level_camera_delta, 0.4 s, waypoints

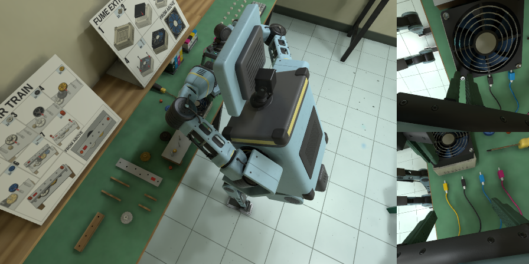R 74 988 918, -23 86 -45, -90 -1 44, 110. L 60 1015 758, 0 100 0, -61 -1 79, 12. Base. Camera 1892, 0 88 48, 100 0 0

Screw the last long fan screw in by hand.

R500500500 L500500500500502500495 B500500500
